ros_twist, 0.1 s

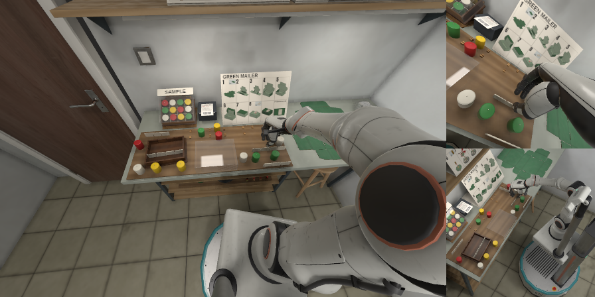R 534 30 102, 0 2 -100, 97 26 1, 20, tips 21 46 177, 34 87 178, 9 87 178, -14 57 94, -30 56 84. Camera 13 169 697, 58 10 -81, 18 -98 0

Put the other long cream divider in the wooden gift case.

twist: {linear: {x: 0.002, y: -0.017, z: -0.032}, angular: {x: -0.03, y: 0.03, z: 0.00}}
gripper: {position: 0.020}
thumb: {thumb_x: 0.000, thumb_y: 0.000, thumb_z: 0.000}
index: {index_x: 0.000, index_y: 0.000, index_z: 0.000}
middle: {middle_x: 0.000, middle_y: 0.000, middle_z: 0.000}
ring: {ring_x: 0.000, ring_y: 0.000, ring_z: 0.000}
little: {little_x: 0.000, little_y: 0.000, little_z: 0.000}
